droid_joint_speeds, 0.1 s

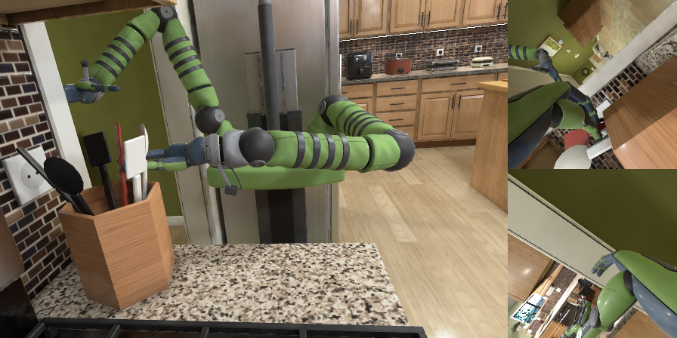R joints 31 -10 -18 126 87 65 -44, 471 -425 321, 51 86 -5, 86 -51 -2, 118, tips 15 -28 141, 23 110 144, 6 110 144. L joints 20 90 85 88 134 -16 32, 720 -221 200, 73 -67 13, 67 74 8, 10, tips 15 -29 147, 23 -53 143, 6 -54 144. Torso joints 439. Camera 1238 95 370, -93 -14 -34, -12 99 -9

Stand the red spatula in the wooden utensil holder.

[0.00, 0.00, 0.00, 0.00, 0.00, 0.00, 0.00, 0.00, 0.000, 0.000, 0.000, 0.000, 0.000, 0.000, 0.000, 0.000, 0.000, 0.01, 0.01, 0.00, 0.01, 0.00, 0.01, 0.00, 1.00, 0.000, 0.000, 0.000, 0.000, 0.000, 0.000, 0.000, 0.000, 0.000, 0.000]
